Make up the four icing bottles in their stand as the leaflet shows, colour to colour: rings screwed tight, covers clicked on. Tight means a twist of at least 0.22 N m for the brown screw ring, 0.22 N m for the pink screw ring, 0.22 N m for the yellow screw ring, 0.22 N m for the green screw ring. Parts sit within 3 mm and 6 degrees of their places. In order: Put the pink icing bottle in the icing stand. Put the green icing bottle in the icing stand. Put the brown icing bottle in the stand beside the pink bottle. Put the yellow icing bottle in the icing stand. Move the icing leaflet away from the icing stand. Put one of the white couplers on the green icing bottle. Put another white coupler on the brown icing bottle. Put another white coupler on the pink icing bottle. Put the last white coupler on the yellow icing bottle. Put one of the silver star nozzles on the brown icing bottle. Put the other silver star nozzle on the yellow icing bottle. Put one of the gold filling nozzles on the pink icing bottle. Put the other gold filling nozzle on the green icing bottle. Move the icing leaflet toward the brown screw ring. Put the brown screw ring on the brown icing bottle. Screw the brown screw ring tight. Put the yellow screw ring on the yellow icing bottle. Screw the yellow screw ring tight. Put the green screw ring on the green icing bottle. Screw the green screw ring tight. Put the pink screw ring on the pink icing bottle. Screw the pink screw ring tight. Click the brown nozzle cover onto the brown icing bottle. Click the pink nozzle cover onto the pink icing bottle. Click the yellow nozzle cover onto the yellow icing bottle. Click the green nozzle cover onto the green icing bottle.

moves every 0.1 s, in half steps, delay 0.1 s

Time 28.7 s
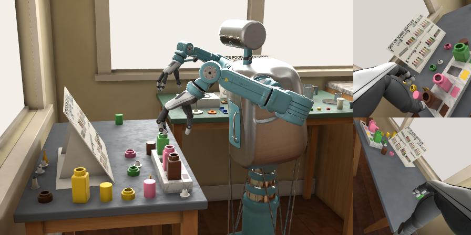C515 R489603763500600500419500441096t515488623i521606624m504606625e558579823 L497595565499600499599500487057t515489625i521418626m504418625e584579553

L508452507502520499500e462514497
L505464506502514499500e470504498
L503480503e484500500
L501494502500502500500e496500501
Le500502500
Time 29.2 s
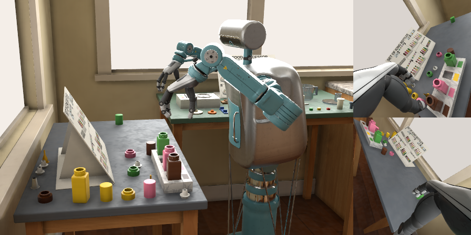C515 R489603763500600500419500441096t515488623i521606624m504606625e558579823 L499585566500600500596500473056t515488625i521418626m504418625e578580553

hold
hold
L499502498
hold
R500502500e503494500 L500502500e506492501
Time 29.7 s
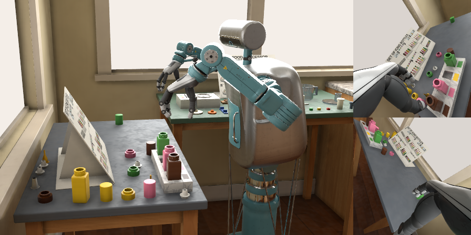C515 R489603763500600500419500441096t515488623i521606624m504606625e558579823 L499586566500600500596500473056t515488625i521418626m504418625e578580553

Re506488501 Le510486500
Re508482501 Le514480501
Re508480501 L500502500e516478500
Re508476501 Le518472501
R500502500e511472501 Le521468501
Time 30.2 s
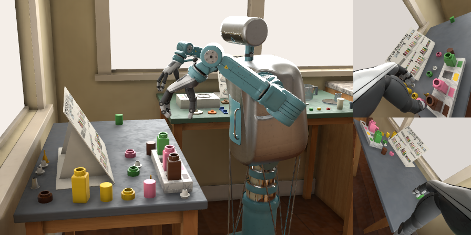C515 R489603763500600500419500441096t515488623i521606624m504606625e560575823 L499586566500600500596500473056t515488625i521418626m504418625e582575553

Re511468501 Le521464501
Re511468501 Le521462501
Re508466501 Le520462502
Re508466501 Le518462501
Re506466501 Le517462502
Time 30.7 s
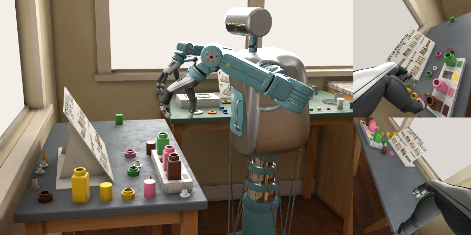C515 R489604763500600500419500441096t515488623i521606624m504606625e563566824 L499586566500600500596500473056t515488625i521418626m504418625e587565553

Re506466501 Le514462501
Re506466501 Le514462501
Re504464499 Le511462501
Re503464500 Le511462501
Re503464500 Le508464501
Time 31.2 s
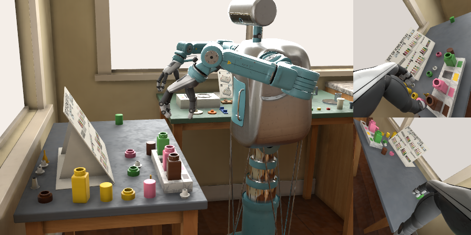C515 R489604763500600500419500441096t515488623i521606624m504606625e564556824 L499586566500600500596500473056t515488625i521418626m504418625e590555554

Re502464499 Le508464501
Re500464500 Le507464502
Re499464498 Le506464501
Re499464498 Le506464501
R500498500e497464500 Le504464502
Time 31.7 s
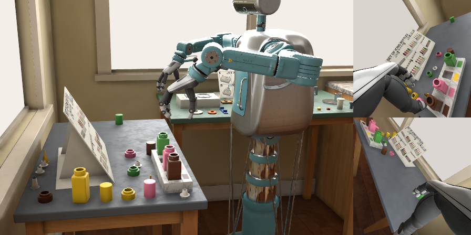C515 R489604763500600500419500441096t515488623i521606624m504606625e563546823 L499586566500600500596500473056t515488625i521418626m504418625e592545554

Re497470500 L500498500e503472500
Re499478498 Le501480502
Re499484498 Le500484500
hold
R500498500e500492500 Le500492500
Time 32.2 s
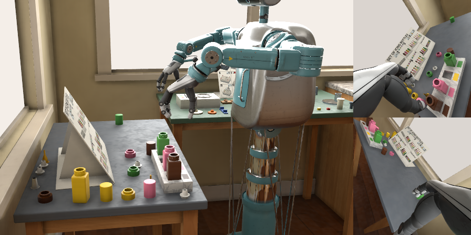C515 R489603763500600500419500441096t515488623i521606624m504606625e562541823 L499586566500600500596500473056t515488625i521418626m504418625e593540554

Re500494500
hold
hold
hold
hold
B503504495
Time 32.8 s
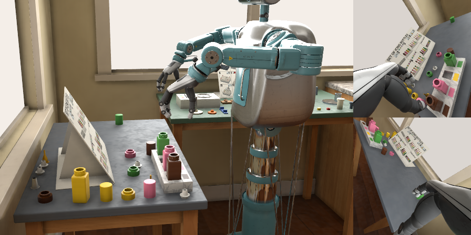C515 R489603763500600500419500441096t515488623i521606624m504606625e562540823 L499586566500600500596500473056t515488625i521418626m504418625e593539554

B511512484
B522523471
B531532459
B537538451
B540540447
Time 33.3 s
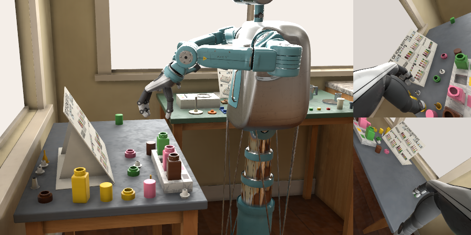C515 R487603761500600500413500451096t515488623i521606624m504606625e567540812 L472586564500600500592500461056t515488625i521418626m504418625e564539541

B539540447
B536536451
B530530460
B521522471
B511512484
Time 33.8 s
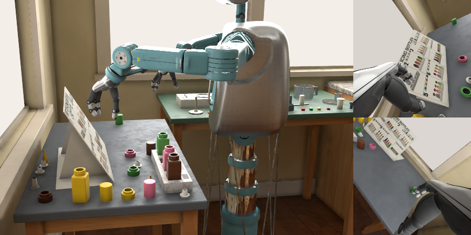C515 R483603759500600500406500467096t515488623i521606624m504606625e571540795 L435586567500600500584500446056t515488625i521418626m504418625e522539529

hold
hold
hold
hold
hold
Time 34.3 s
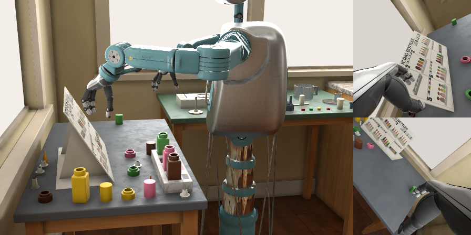C515 R484603759500600500405500467096t515488623i521606624m504606625e571540795 L434585568500600500584500446056t515488625i521418626m504418625e521539529

hold
hold
L495506484500494500500t500501500
L487514464500488500500
L480522447500480500500
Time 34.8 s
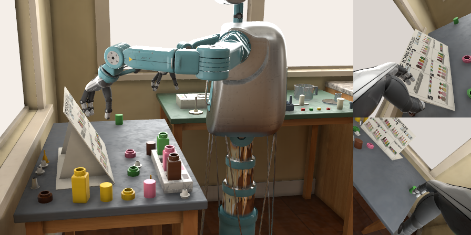C515 R484603759500600500405500468096t515488623i521606624m504606625e571540795 L433587565500600500586500449056t515489625i521418626m504418625e521539529

L476528435500476500500
L473534429500474500500
L472540430498474501500
L474548436498472501500
L479556445500472500500
